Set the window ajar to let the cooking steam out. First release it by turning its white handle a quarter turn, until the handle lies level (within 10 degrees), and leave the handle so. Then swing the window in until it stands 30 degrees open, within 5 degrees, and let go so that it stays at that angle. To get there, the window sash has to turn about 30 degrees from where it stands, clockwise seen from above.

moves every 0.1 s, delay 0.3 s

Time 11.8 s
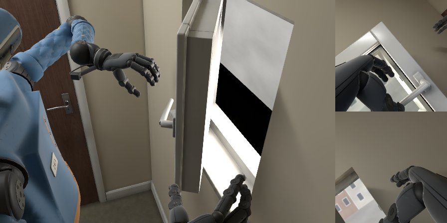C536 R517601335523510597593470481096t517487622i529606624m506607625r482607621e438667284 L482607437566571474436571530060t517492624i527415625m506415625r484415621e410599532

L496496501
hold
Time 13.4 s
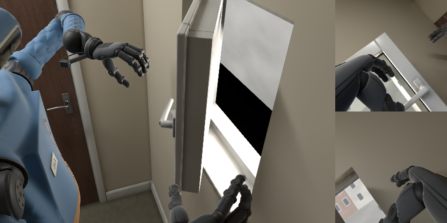C536 R517601335523510597593470481096t517487622i529606624m506607625r482607621e438667284 L477603439565571471438571533060t517491623i527415625m506415625r484415621e403597535

hold
hold
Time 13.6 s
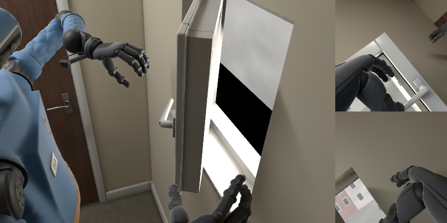C536 R517601335523510597593470481096t517487622i529606624m506607625r482607621e438667284 L477603439565571471438571533060t517491623i527415625m506415625r484415621e403597535

hold
hold
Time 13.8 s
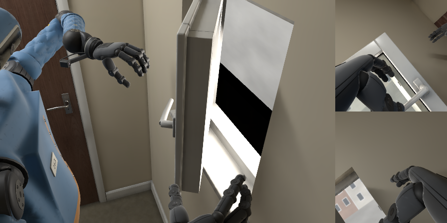C536 R517601335523510597593470481096t517487622i529606624m506607625r482607621e438667284 L477603439565571471438571533060t517491623i527415625m506415625r484415621e403597535

hold
hold
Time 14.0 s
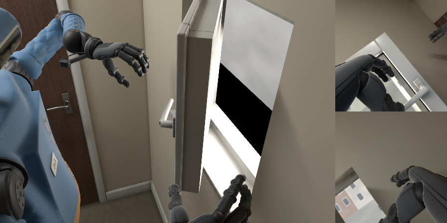C536 R517601335523510597593470481096t517487622i529606624m506607625r482607621e438667284 L477603439565571471438571533060t517491623i527415625m506415625r484415621e403597535

hold
hold
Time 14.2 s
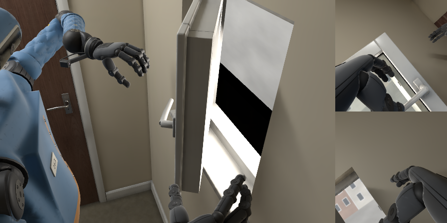C536 R517601335523510597593470481096t517487622i529606624m506607625r482607621e438667284 L477603439565571471438571533060t517491623i527415625m506415625r484415621e403597535

done
